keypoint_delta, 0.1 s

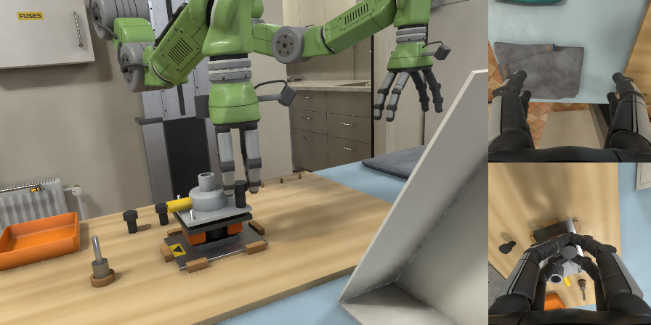R -21 165 516, -1 100 0, 13 0 -99, 0, tips 19 -6 147, 18 7 147, -18 9 147, -18 -10 147. L 367 127 836, 0 100 0, -91 0 -41, 126, tips 18 74 147, 18 -74 147, -18 -74 147, -18 74 147. Base. Camera 280, -2 25 97, 100 9 0

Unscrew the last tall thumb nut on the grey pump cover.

R499501500494500498507499501t500502499i500497499m500498499r500502499 L500500500499500501499499501 B500500500
